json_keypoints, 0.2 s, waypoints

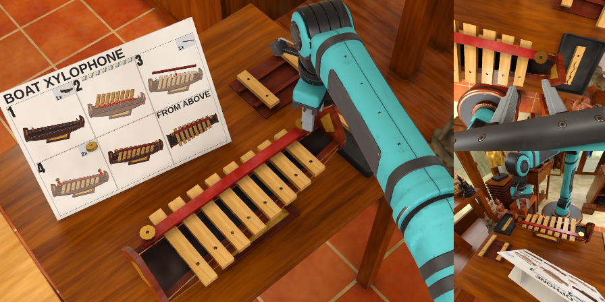R 723 -151 222, 1 0 -100, 57 -82 1, 42. Camera 160 292 1140, 52 -24 -82, -49 -87 -5
{"arm": {"points": [722.8, -151.1, 341.7, 705.7, -126.0, 221.5, 741.1, -177.0, 221.9]}}

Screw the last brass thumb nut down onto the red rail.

{"arm": {"points": [673.5, -139.1, 373.8, 656.1, -113.9, 253.7, 691.5, -164.9, 253.9]}}
